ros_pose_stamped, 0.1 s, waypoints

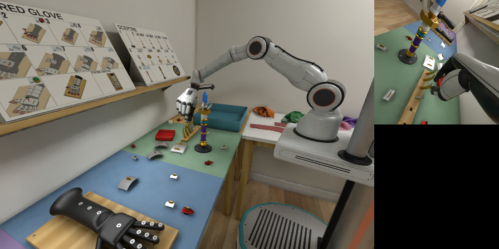R 712 69 893, 5 7 -100, -16 99 6, 6, tips 21 47 176, 22 87 178, 9 61 105, -14 57 94, -31 55 84. Base. Camera 95 922 1281, 55 -75 -37, -80 -59 0
pose: {position: {x: 0.7125, y: 0.0691, z: 0.8935}, orientation: {x: -0.078, y: 0.996, z: 0.033, w: 0.029}}
gripper: {position: 0.0056}
thumb: {thumb_x: 0.0213, thumb_y: 0.0471, thumb_z: 0.1764}
index: {index_x: 0.0221, index_y: 0.0865, index_z: 0.1781}
middle: {middle_x: 0.0093, middle_y: 0.0614, middle_z: 0.1052}
ring: {ring_x: -0.0138, ring_y: 0.0574, ring_z: 0.0936}
little: {little_x: -0.0306, little_y: 0.0552, little_z: 0.0843}
base: {forward: 0.0000, left: 0.0000, turn_left: 0.000}

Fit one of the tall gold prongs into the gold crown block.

pose: {position: {x: 0.7130, y: 0.0690, z: 0.8757}, orientation: {x: -0.074, y: 0.996, z: 0.033, w: 0.032}}
gripper: {position: 0.0063}
thumb: {thumb_x: 0.0214, thumb_y: 0.0469, thumb_z: 0.1764}
index: {index_x: 0.0220, index_y: 0.0863, index_z: 0.1781}
middle: {middle_x: 0.0091, middle_y: 0.0615, middle_z: 0.1049}
ring: {ring_x: -0.0139, ring_y: 0.0573, ring_z: 0.0927}
little: {little_x: -0.0303, little_y: 0.0551, little_z: 0.0843}
base: {forward: -0.0003, left: 0.0000, turn_left: 0.000}
